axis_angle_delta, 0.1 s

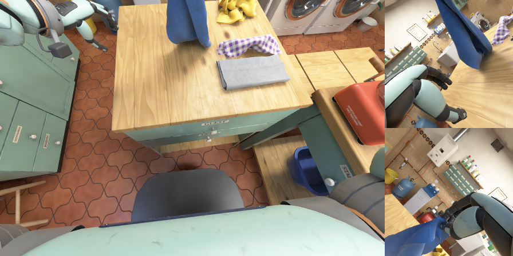R 624 -38 1172, 44 7 -90, 88 15 44, 0, tips 13 36 102, 18 50 105, 4 48 104. L 577 182 966, 32 -21 -93, -78 50 -38, 51, tips 12 -7 104, 18 -72 105, 3 -71 105. Base. Head -6 54. Camera 200 -6 1218, 34 -6 -94, -10 -99 3

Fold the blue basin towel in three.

right position: 0.0 0.0 -0.1; rotation: -0.06 1.00 0.06 0.1; gripper: 0.0; thumb: 0.3 1.6 -0.7; index: -0.2 -1.6 -0.7; middle: 0.0 -0.6 -0.3
left position: 0.0 0.0 -0.1; rotation: 0.09 0.97 -0.24 0.1; gripper: 5.2; thumb: 0.0 0.0 0.0; index: 0.0 0.0 0.0; middle: 0.0 0.0 0.0
base: -4.5 0.1 2.4
